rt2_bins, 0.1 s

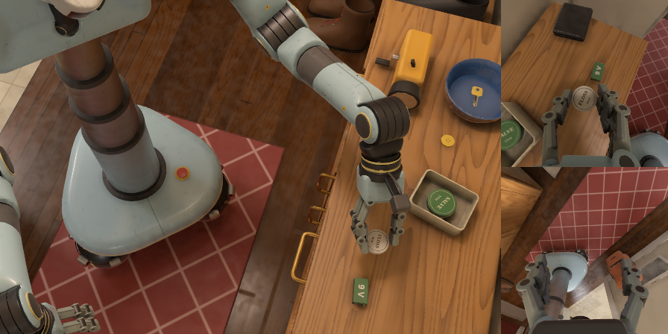R 512 -241 822, -2 0 -100, 0 -100 0, 104. L 634 328 898, 58 -21 -79, -35 -94 0, 43. Camera 787 -3 1847, -37 19 -91, 46 89 0

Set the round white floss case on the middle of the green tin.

0 128 128 128 128 128 128 0 127 134 131 128 128 128 174
